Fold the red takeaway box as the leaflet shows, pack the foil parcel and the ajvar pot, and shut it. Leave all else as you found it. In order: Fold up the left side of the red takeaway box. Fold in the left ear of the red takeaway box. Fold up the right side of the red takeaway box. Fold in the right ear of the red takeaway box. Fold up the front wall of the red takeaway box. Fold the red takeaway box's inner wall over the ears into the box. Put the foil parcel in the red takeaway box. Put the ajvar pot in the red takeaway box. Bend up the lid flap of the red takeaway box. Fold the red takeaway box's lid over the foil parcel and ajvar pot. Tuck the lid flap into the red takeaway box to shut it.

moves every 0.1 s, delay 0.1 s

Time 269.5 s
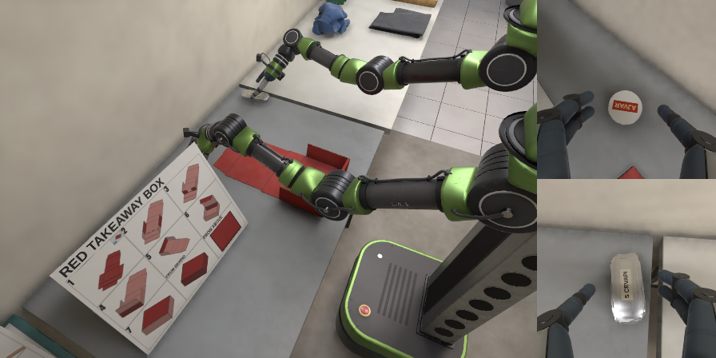C550 R490698542443581516527500596086t500448646i512551647m488551647e591652493 L436698437437576486478500598086t500552645i512449647m488449646e546667379

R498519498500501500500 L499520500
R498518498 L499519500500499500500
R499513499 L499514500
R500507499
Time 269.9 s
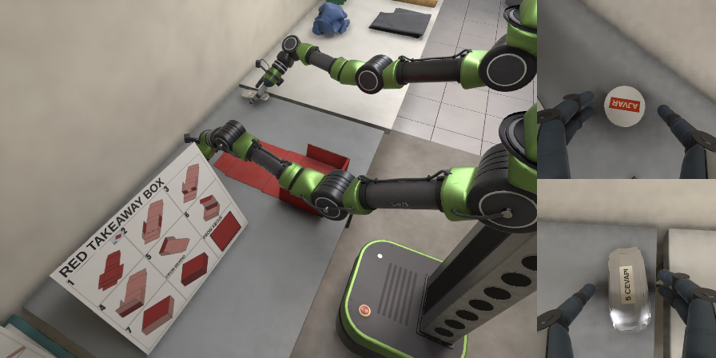C550 R489704541444581516528500596086t500448646i512551647m488551647e591651493 L435704437437576485477500597086t500552645i512449647m488449646e546667379

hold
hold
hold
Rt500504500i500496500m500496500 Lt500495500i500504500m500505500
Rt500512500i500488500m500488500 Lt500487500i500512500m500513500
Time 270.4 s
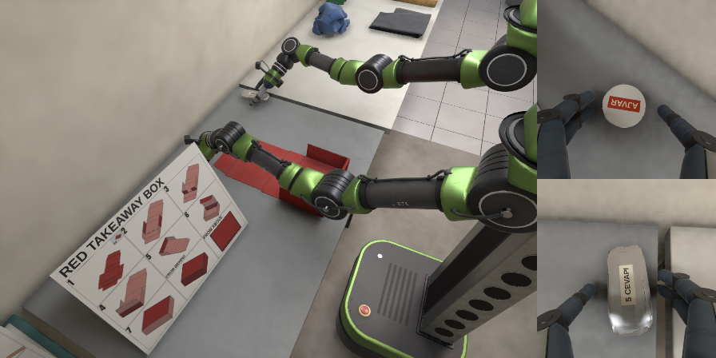C550 R489705541444581516528500596086t500448646i512551647m488551647e590651493 L435705437437576485477500597086t500552645i512449647m488449646e545666380

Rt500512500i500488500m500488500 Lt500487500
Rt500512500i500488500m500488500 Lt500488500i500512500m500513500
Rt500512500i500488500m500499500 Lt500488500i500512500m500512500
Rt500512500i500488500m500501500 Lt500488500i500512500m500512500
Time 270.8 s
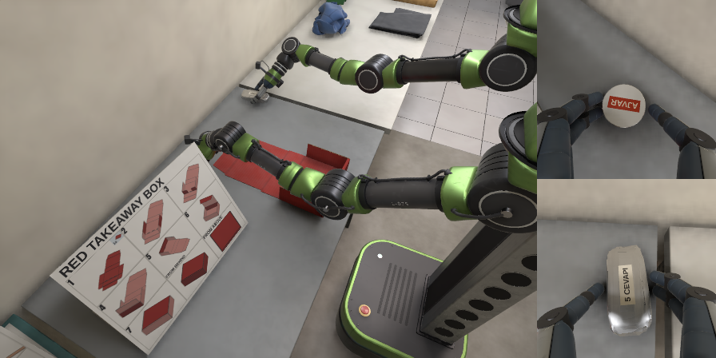C550 R489705542444581517528500596061t500462646i512538647m488543647e591651493 L435705438437576485477500597058t500537645i512462647m488462646e545666380

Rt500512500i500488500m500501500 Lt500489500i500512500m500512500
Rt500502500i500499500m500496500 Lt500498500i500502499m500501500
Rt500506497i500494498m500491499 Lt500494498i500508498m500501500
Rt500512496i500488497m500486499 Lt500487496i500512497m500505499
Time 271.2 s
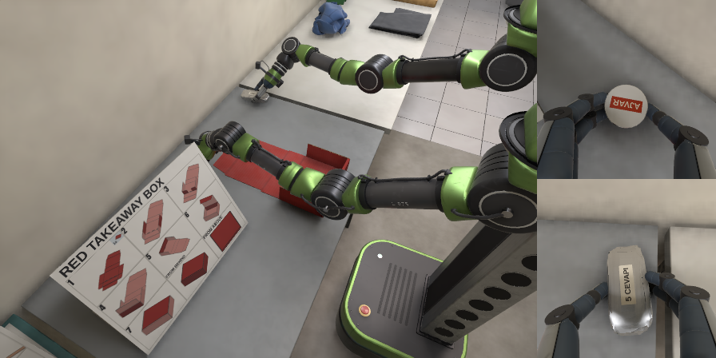C550 R489705541444581517528500596053t500468646i512534647m488544647e591651493 L435705437437576485477500597046t500531646i512466647m488470647e545666380

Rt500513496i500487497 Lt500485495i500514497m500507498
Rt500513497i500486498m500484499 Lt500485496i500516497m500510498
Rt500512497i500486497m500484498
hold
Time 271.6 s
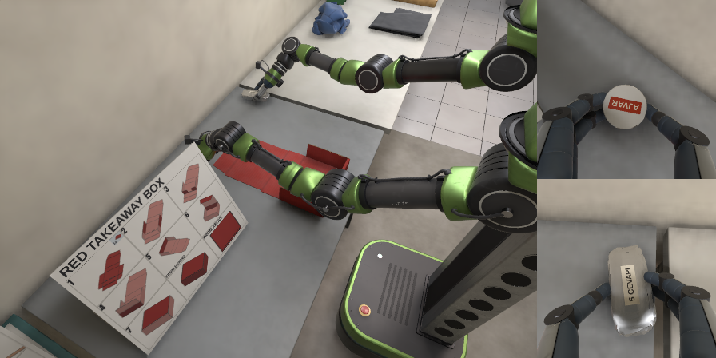C550 R490705542444581517528500596047t500473644i512532646m488541647e591651493 L435705438437576485477500597043t500529644i512467647m488470646e545666380

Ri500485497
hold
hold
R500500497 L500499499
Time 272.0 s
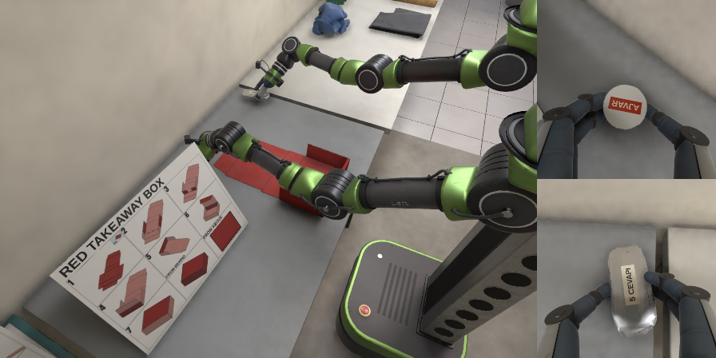C550 R490705542444581517528499596046t500473644i512532646m488541647e591651493 L435705438437576485477500597043t500529644i512467647m488470646e545666380

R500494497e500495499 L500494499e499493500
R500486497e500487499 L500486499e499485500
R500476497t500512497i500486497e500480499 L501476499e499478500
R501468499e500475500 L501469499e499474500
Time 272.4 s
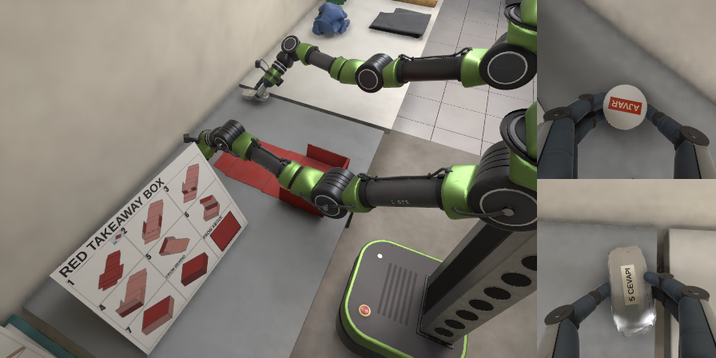C550 R489703541444581517528500596045t500473644i512531647m488537646e591650493 L435703437437577485477500597042t500529644i512468647m488470646e545665380

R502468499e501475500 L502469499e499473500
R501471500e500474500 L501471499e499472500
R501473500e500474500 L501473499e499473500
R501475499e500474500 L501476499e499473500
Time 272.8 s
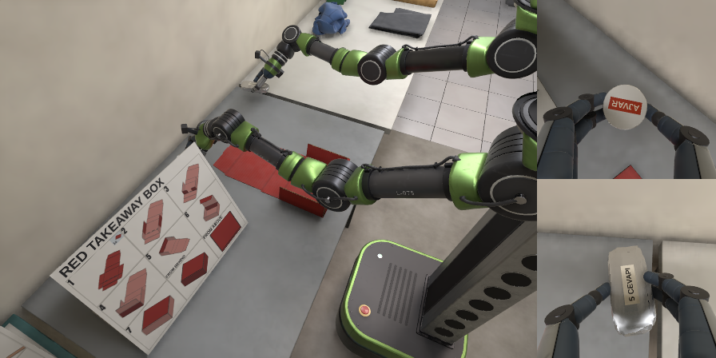C550 R489693541444581517528500596045t500473644i512531647m488537646e591642492 L435693437437577485477500597042t500529644i512468647m488470646e545657380

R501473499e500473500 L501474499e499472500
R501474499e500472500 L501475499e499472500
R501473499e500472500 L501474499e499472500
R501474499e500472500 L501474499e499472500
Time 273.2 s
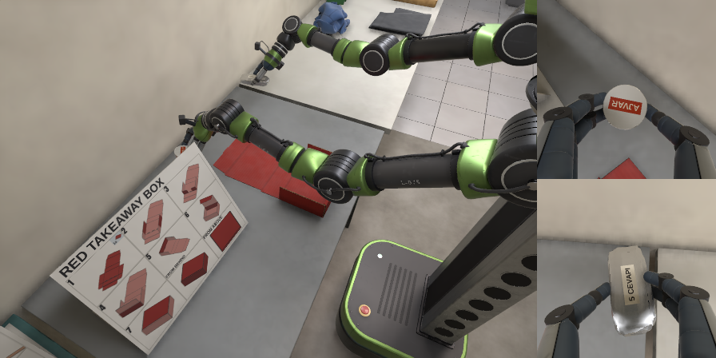C550 R489685541444581517528500596045t500473644i512531647m488537646e591634493 L435684437437576485477500597042t500529644i512468647m488470646e545649380

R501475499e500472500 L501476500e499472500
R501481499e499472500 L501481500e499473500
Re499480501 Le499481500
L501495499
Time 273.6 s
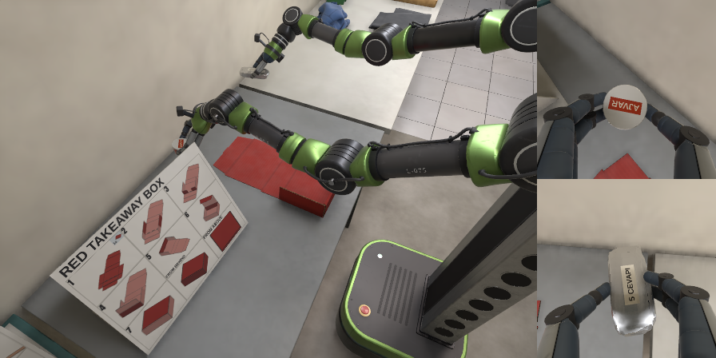C550 R489677541444581517528500596045t500473644i512531647m488537646e591625493 L435677438437576485477500597042t500529644i512468647m488471646e545640380

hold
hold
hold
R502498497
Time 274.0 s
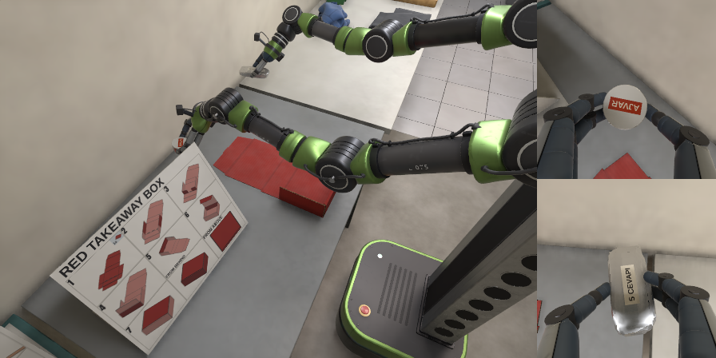C550 R489677541444581516528500596045t500473644i512531647m488537646e591623493 L435677437437576485477500597042t500529644i512468647m488470646e546638380

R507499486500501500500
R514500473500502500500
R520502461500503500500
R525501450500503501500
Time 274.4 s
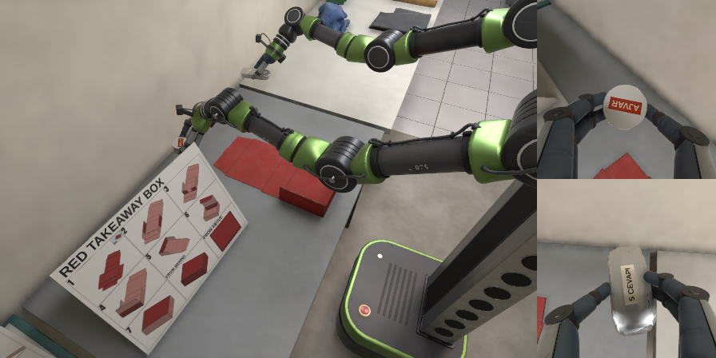C550 R492677537444581517529500596045t500473644i512531647m488537646e593629490 L435677437437576485477500597042t500529644i512468647m488471646e546638380

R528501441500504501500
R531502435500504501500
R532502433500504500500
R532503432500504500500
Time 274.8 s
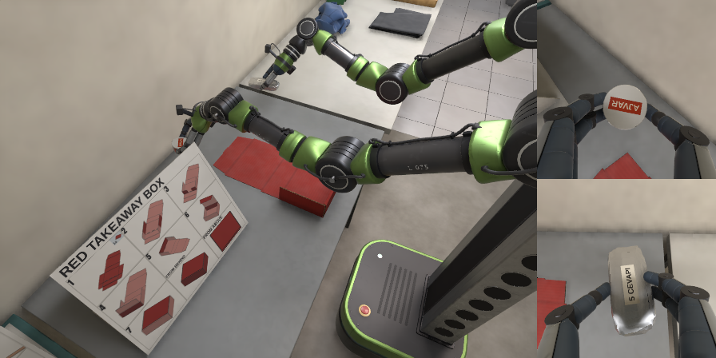C550 R500678519444581520534500594045t500473644i512531647m488537646e603649476 L435677437437576485477500597042t500529644i512468647m488471646e545638380

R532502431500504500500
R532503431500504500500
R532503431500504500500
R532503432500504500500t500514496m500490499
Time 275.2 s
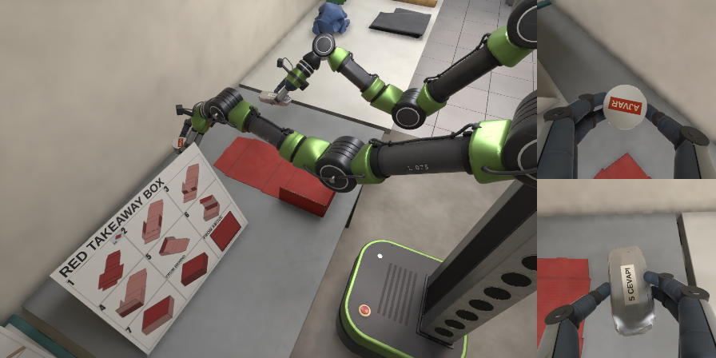C550 R510678497446581523538500592045t500473644i512531647m488537646e616662461 L435677437437576485477500597042t500529644i512468647m488471646e545638380

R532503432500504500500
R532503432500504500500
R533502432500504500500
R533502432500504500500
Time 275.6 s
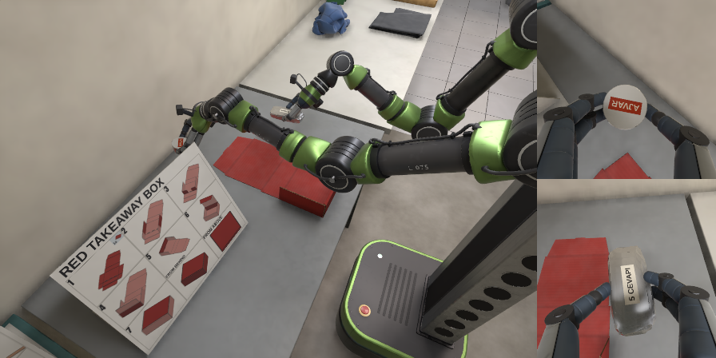C550 R520679475447581525542499591045t500473644i512531647m488538647e629669449 L435677437437576485477500597042t500529644i512468647m488471646e545638380

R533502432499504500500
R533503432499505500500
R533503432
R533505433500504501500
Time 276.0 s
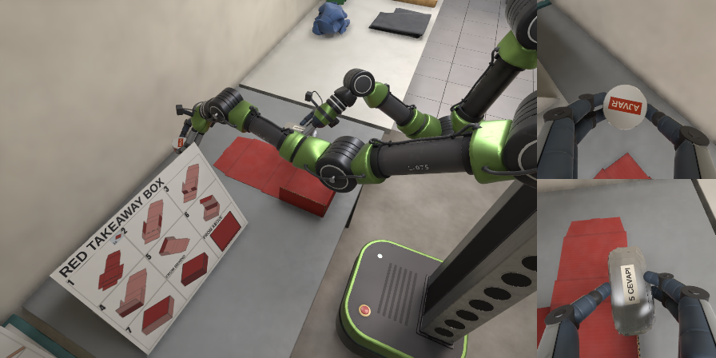C550 R531680453448581528547500588045t500473644i512531647m488538647e643672440 L435677437437576485477500597042t500529644i512468647m488471646e545638380

R531508437500504501500
R526519449
R518530463500502500500
R511541479
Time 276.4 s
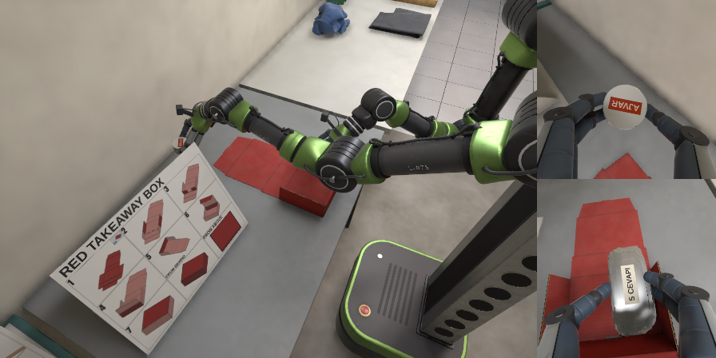C550 R540684434449581530551500586045t500473644i512531647m488538647e655673438 L435676437437576485477500597042t500529644i512468647m488471646e545638380

R506546490
R504543497
R502536499
R502528499
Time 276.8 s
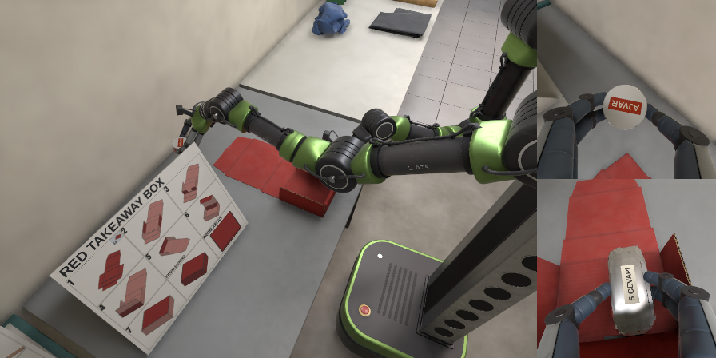C550 R542697431450581531551499586045t500473644i512531647m488538647e662673439 L435677437437576485477500597042t500529644i512468647m488471646e545638380

R501521499 Lt500487497i500515496
R501513499
hold
hold
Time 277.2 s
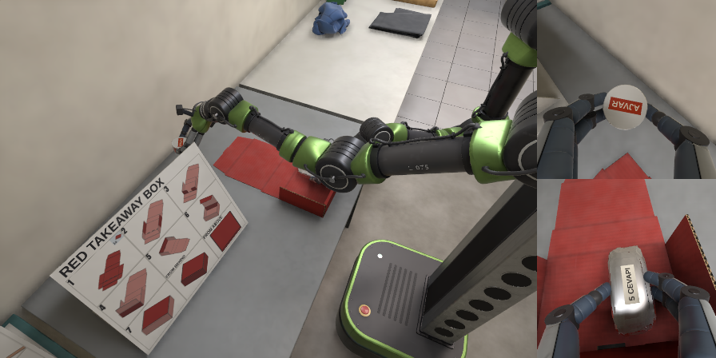C550 R542704431450581531551499586045t500473644i512531647m488538647e664673439 L435677437437576485477500597042t500529645i512468647m488471646e545638380

R501502500
hold
hold
hold
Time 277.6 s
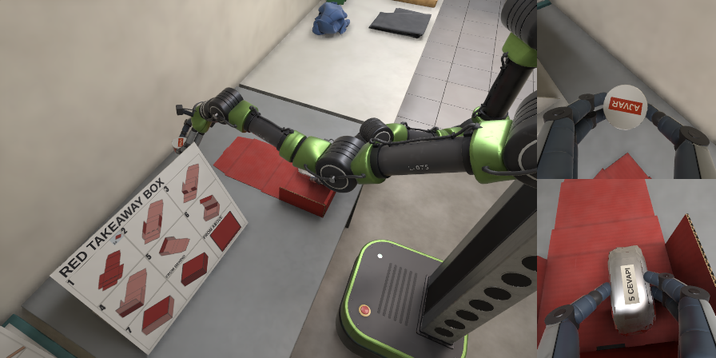C550 R542704431449581531551499586044t500473644i512531647m488537647e664673439 L435677437437576485477500597042t500529645i512468646m488471646e545638380

R501500500t500508498i500493499m500494499
R501498500t500501500i500499500m500499500
Rt500499500i500501500m500501500
R501496499t500497500i500503500m500503500
R503489498t500496500i500504500m500504500
R505478497t500490500i500508500m500507500
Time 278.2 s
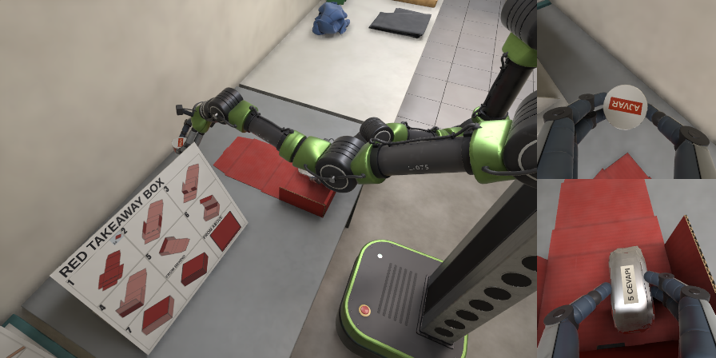C550 R542703431450581531551500586048t500471644i512532647m488539647e664673439 L435677437437576485477500597042t500529645i512468646m488471646e545638380

R505463498t500487501i500509500m500508500
R502451501499500500500t500489501m500504500 L504500499
R495449512497499499500m500499500 L521500498
R489456526495498498500i500502500m500496500 L540500497
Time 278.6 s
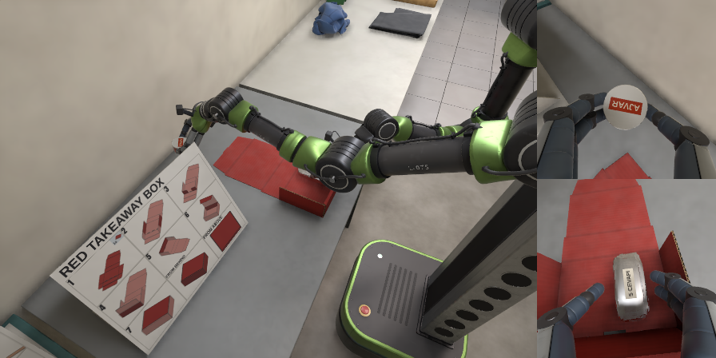C550 R543694430449581530551500586068t500459645i512541647m488547647e663673439 L435676437437576485477500597042t500529645i512468646m488471646e545638380

R482470542493497496500 L555500495
R477483553491496495500t500499500m500498500 L562500494
R474492561489496494500 L565501493
R472497563489495494500 L567502491
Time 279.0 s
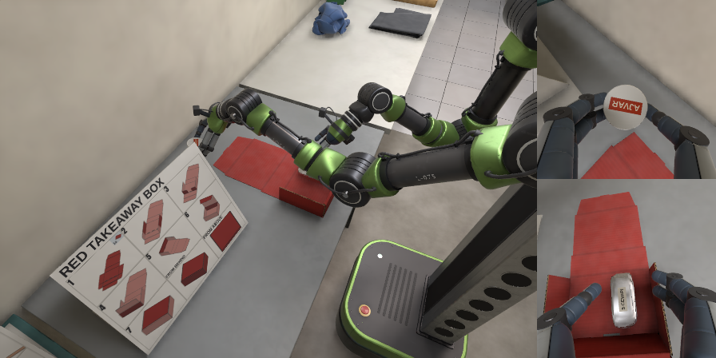C550 R538682441451584523549504587069t500457645i512542647m488543647e651673438 L449676436437576486477500597042t500529645i512468646m488471646e556650376

R467498561488495494500 L570503488500499500500
R462499556489495495500 L572504485500498500500
R453501547489496495500 L572504483499497500500
R445504537490496495500 L572505482
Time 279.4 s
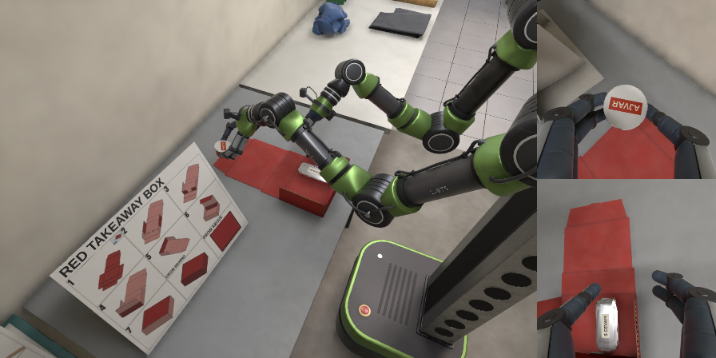C550 R528681460456590509544513589070t500456645i512543647m488543647e633671445 L471677433437576486477499597042t500529645i512469646m488471646e572661369

R439507529491497495500 L572505481499497499500
R437508524491497496500 L572506480500497499500
R439511520492497496500 L573505480
R444516516494497497500 L573506481500497500500
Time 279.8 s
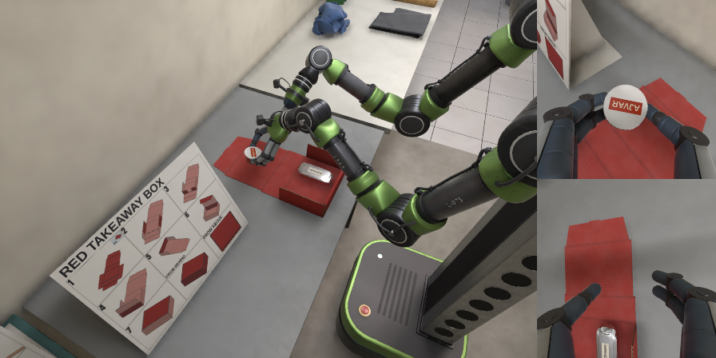C550 R509683471462592497542520589070t500456645i512543647m488543647e613662456 L494679427438577484474500597042t500529645i512469646m488471646e587669360

R452523513 L572508481
R461527510 L567513482499497500500
R474522506 L553524485
L537536490
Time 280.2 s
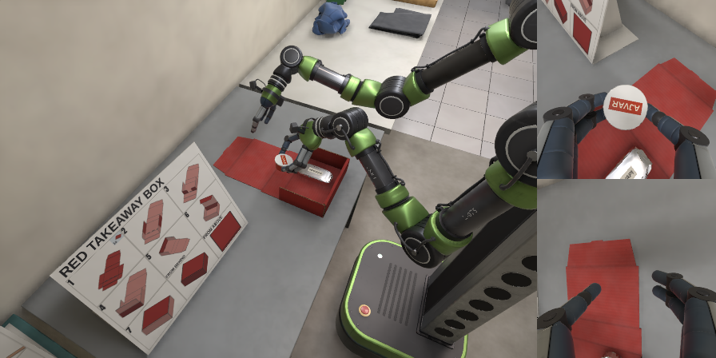C550 R492689476465593490540524588070t500456645i512543647m488543647e598651463 L517681422438576482472500596042t500529645i512469646m488471646e600672348

L520544494
L510547497
L504542499
L502535500
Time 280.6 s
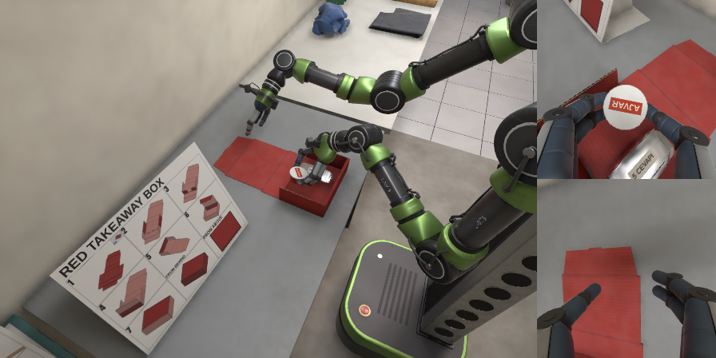C550 R489693477465593491540524589070t500456645i512543647m488543647e595648463 L526693419438576481471501596042t500529645i512469646m488471646e605673340

L501527500
L501520499
L500512499
R501500499499500500500
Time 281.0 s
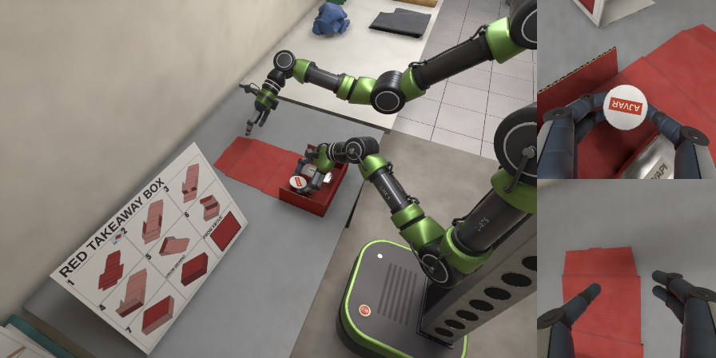C550 R489693477464593491540524589070t500456645i512543647m488543647e595648463 L526703419438576481471501596042t500529645i512469646m488471646e606673338

hold
L501501500t500487497m500510497
hold
hold
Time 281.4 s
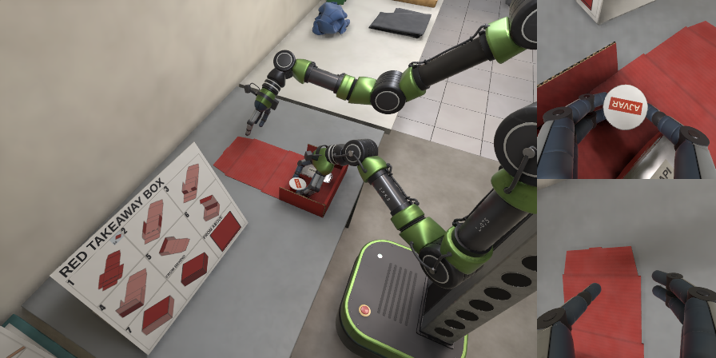C550 R489693477465593490540525588070t500456645i512543647m488543647e595648463 L526704419439577481471501596042t500529645i512469646m488471646e606673338

hold
R500500500
R500500501 L500501500
hold
hold
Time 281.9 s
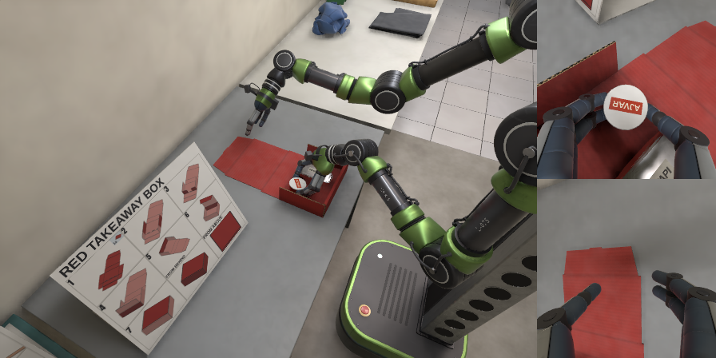C550 R489693477465593490540525588070t500456645i512543647m488543647e595648464 L526704419439577481471501596042t500529645i512469646m488471646e606673338

L501501500
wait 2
L501500500t500493499i500507499m500505499
Lt500499500i500501500m500501500
L500499500t500501500i500499500m500499500
L501497500t500502500i500497500m500497500
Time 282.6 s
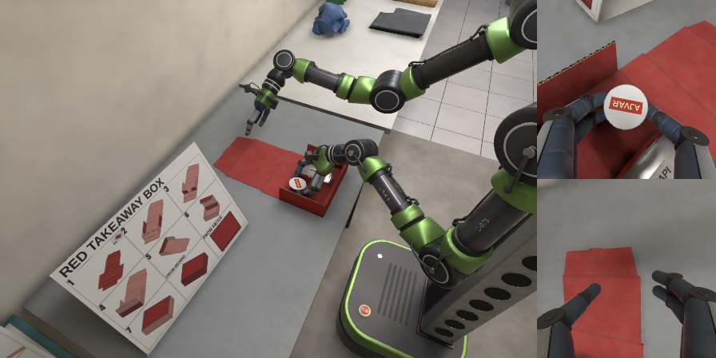C550 R489693477465593490540525588070t500456645i512543647m488543647e595648464 L526704419439577481471501596044t500531645i512468647m488471646e606673338

L503486500t500503500i500497500m500496500
L504474501500501499500t500509500i500492500m500492500
L500470504500507494500t500511500i500491500m500490501
L494473507499514488500i500493500
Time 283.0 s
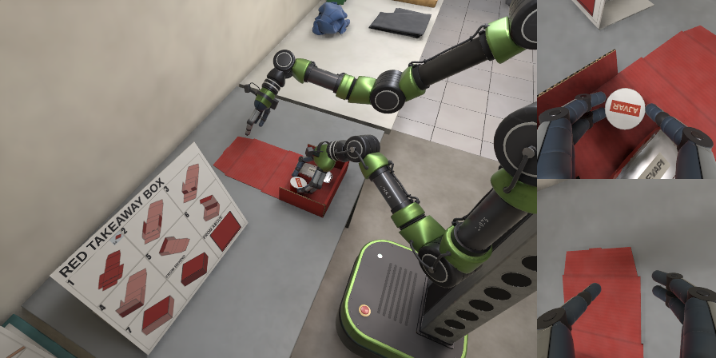C550 R489693477465593490540525588070t500456645i512543647m488543647e595648464 L527699420439577481471501596056t500537645i512462647m488465646e606673338

L487479509498519484500i500497500
L483483511498522482500m500498500
L481488512498524482500
L481493512498524482500
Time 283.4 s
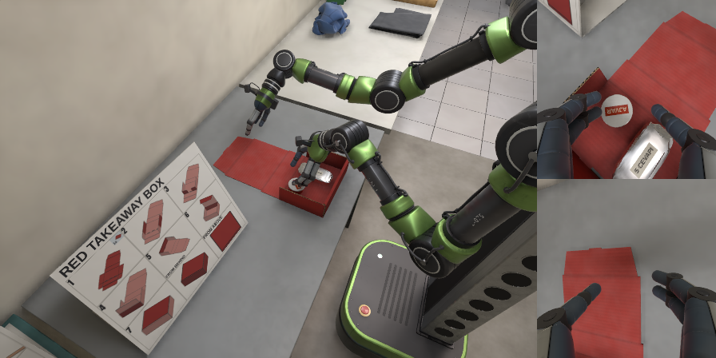C550 R489693477465593490540525588070t500456645i512543647m488543647e595648464 L523693423450586491492506599067t500543645i512458647m488459647e602673344

L479499513498524482500
L478502514498524481500
L477505514498524481500
L478508514498524481500
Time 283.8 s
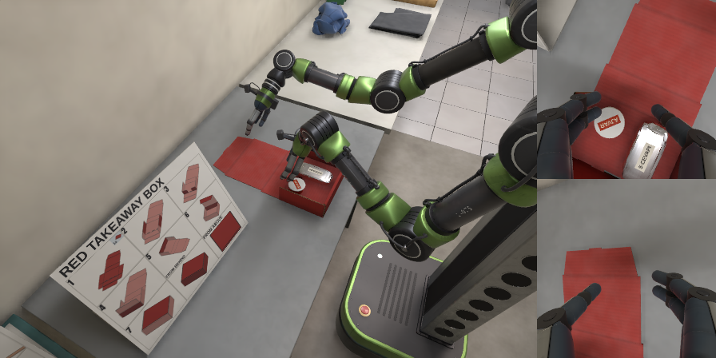C550 R489693477465593490540525588070t500456645i512543647m488543647e595648464 L516692427467594499520508598068t500543645i512458647m488458647e591671353

L482517511498522482500
L486523508498520484500
L492521504499514489500
hold
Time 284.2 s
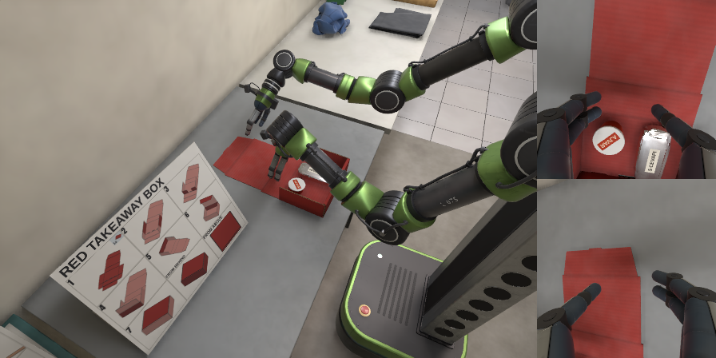C550 R489693477465593490540525588070t500456645i512543647m488543647e595648464 L511698431486599502544504590068t500543645i512458647m488458647e577666361

hold
hold
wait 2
Rt500498500i500502500m500501500
Rt500491502i500509502m500509502
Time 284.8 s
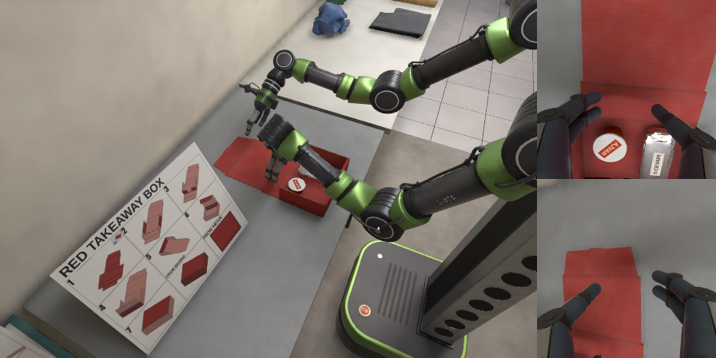C550 R489693477465593490540525588070t500456645i512543647m488543647e595648464 L510700431490599503548502588068t500543645i512458647m488458647e574664363

Rt500483503i500520502m500520502
Rt500477501i500522501m500525500
Rt500478498i500522498m500520498
Rm500513498
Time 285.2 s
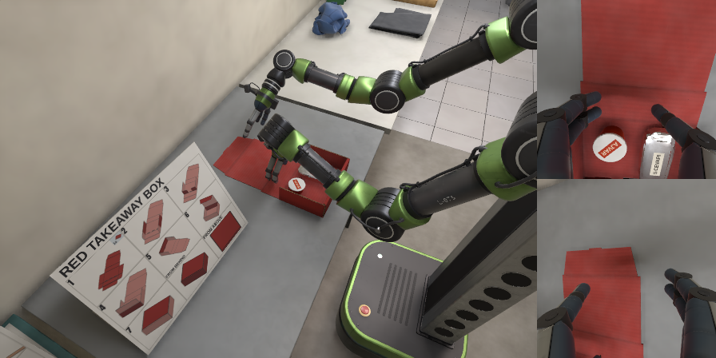C550 R489693477465593490540525588112t500435648i512563649m488565649e595648464 L510700431490599503548502588068t500543645i512458647m488458647e574664363

hold
hold
hold
R500502498t500508500i500492500m500491500 L501508500t500506500i500494500m500494500
R500504498t500512500i500489500m500488500 L501515500
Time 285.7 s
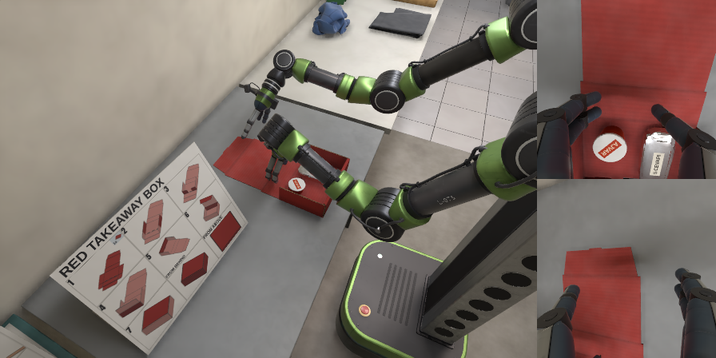C550 R489693477465593490540525588126t500426646i512573647m488574647e595648464 L510700431490599503548502588068t500543645i512458647m488458647e574664363

R500507497t500511499i500489499m500490499 L501521500
R500510498t500511499i500490499m500490499 L501523500
R501515499t500511500i500489500m500489500 L500522500
R501518500t500513500i500488500m500488500 L501520499
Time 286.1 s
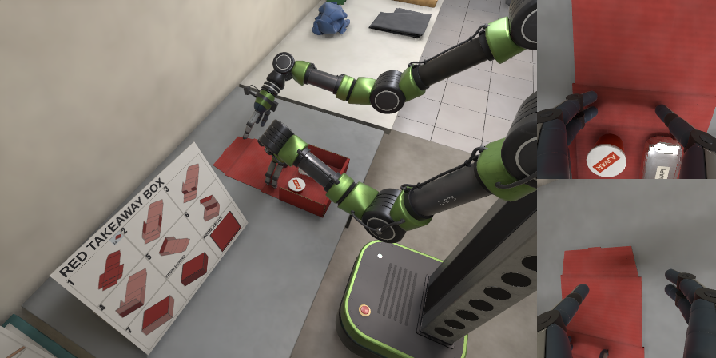C550 R489695476465593490540525588101t500441645i512558647m488559647e595648463 L510706432490599503548502588079t500548645i512452647m488453646e575665362

R500519500t500513500i500488500m500488500 L501518498
R499519500t500512495i500488496m500489497 Lt500501501m500500501
R498518500t500512489i500488491m500488492 Lt500502501
R498517498t500512485i500487485m500487486
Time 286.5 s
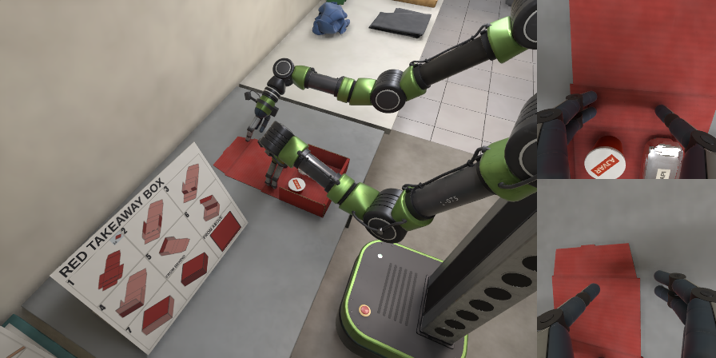C550 R489700476464593490540525588069t500457643i512543645m488544645e594647464 L511706432490599504548501588079t500548645i512452647m488452645e575664362

R498517498t500505498i500497499m500497499 Lt500502502m500500503
R499517499t500512497i500492498m500491497
R499515500t500502497i500498497m500498496
R499512500t500509494i500492495m500492495 Lm500500502
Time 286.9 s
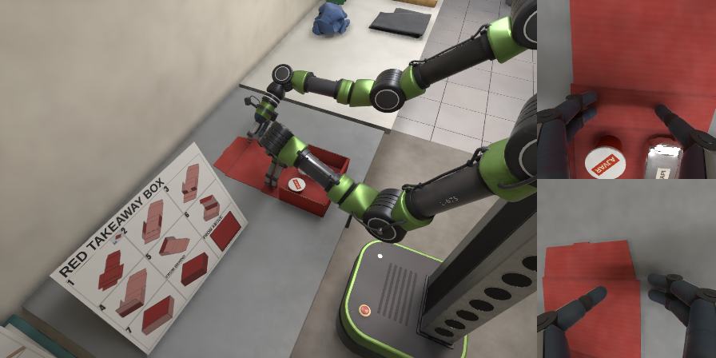C550 R489705476464593490540525588047t500469635i512533638m488533638e594647464 L510706432490599504548501588079t500548646i512452647m488452646e575664362

R498508499t500514492i500488495m500489496 Lt500503501m500500502
R497505496t500499499i500501498m500501498
R496502494t500492500i500505497m500505496
R495501492m500507497 L501519499
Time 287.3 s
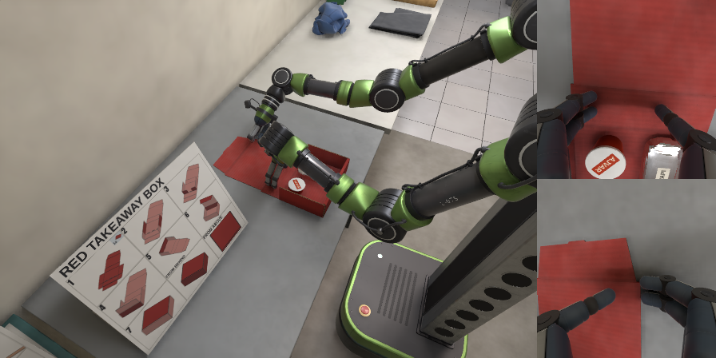C550 R488707475464593490540525588034t500476629i512526632m488527633e593647463 L510706432490599504548501588079t500548646i512452647m488452646e575664362

R495501492
R495502492 Lt500504500
R496502494
R497501497499500501500
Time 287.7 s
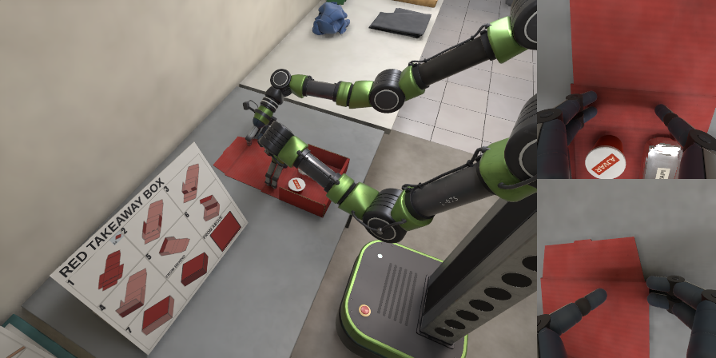C550 R487707472464593490540525588048t500467630i512532630m488533630e592646462 L510706432490599504548501588079t500548646i512452647m488452646e575664362

R498498498495498505500
R500495499490496510500m500497500
R501491500486494514500m500495500
R503489500484493516500m500494500 Lt500505501
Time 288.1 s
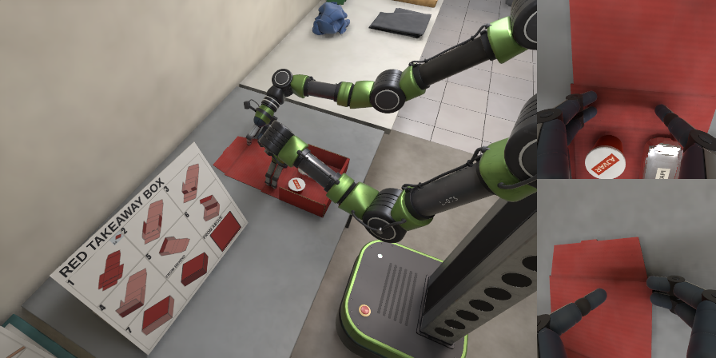C550 R487706472459590484536532588050t500467630i512532630m488536631e593647463 L510706432490599504548502588079t500548645i512452647m488452646e574664363

R504487500484493516500m500492499 Lm500500502
R504484499486493515500
R504479498490495510500m500490498 Lt500506500
R506474495495497507500m500489498 L501519498499500500500
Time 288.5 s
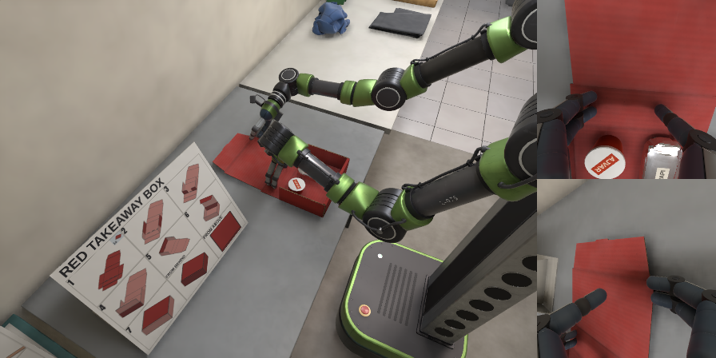C550 R488701472447578467523551583050t500467630i512532630m488537632e596648467 L510706432490599504548502588079t500548646i512452647m488451647e575664362

R509470492500499508500m500488497 Lt500507500
R513468489505499512500m500487497
R515472488507499515500
R515478488507500515500m500490498 Lt500507500
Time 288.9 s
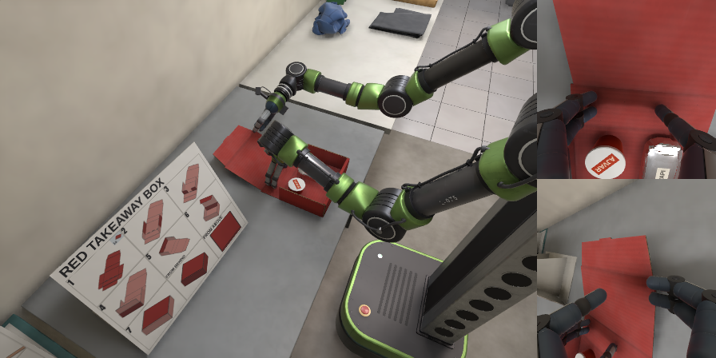C550 R491690470440573467516552584047t500467630i512532630m488530630e602653465 L510706432490599503547502588079t500548645i512452647m488452647e574664363

R515483491507500514500m500503501
R514485493506500514500m500506501
R517485491508500516500m500506501
R519485490509500516500
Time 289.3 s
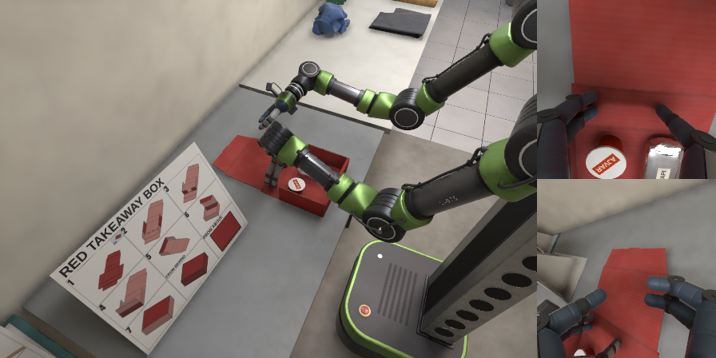C550 R496684467429564472508547588046t500467630i512532630m488530630e612661459 L510706432490599503547502588079t500549645i512452647m488453647e574664363

R512492493509503509500
R502499498507505500500 Lm500498502
R493506503505508493500
R490510506505509489500 Lt500506501
